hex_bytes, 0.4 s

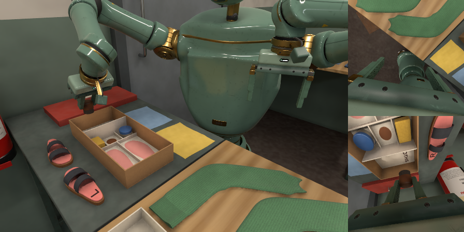R -269 285 617, -41 82 41, -71 0 -70, 32. L 262 230 525, 0 100 0, -93 0 36, 110. Base. Camera 414, 0 47 88, 100 0 0

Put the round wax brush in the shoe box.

AD96DD719800800800C85800800800800800800000800800800
